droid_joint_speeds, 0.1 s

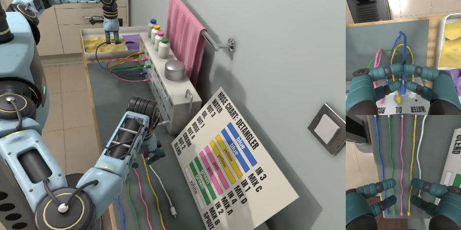R joints 76 76 -78 131 86 -91 55, 362 -261 907, 0 0 -100, 100 0 0, 24, tips 19 -20 109, 19 20 109, -19 20 109, -19 -20 109. L joints 51 83 -43 115 90 -99 -66, 397 375 951, -1 -1 -100, 11 99 -1, 0, tips 19 7 110, 19 -8 110, -19 -12 109, -19 12 109. Torso joints 655. Base. Camera 224 -723 1590, 31 65 -69, 93 -34 10

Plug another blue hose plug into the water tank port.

[0.00, 0.01, 0.00, 0.00, 0.00, 0.00, 0.00, 0.78, 0.000, 0.000, 0.000, 0.000, 0.000, 0.000, 0.000, 0.000, 0.000, 0.000, 0.000, 0.000, -0.06, -0.26, -0.09, -0.44, -0.24, 0.08, -0.08, 1.00, 0.000, 0.000, 0.000, 0.000, 0.000, 0.000, 0.000, 0.000, 0.000, 0.000, 0.000, 0.000, 0.000, 0.000, 0.000, 0.00]
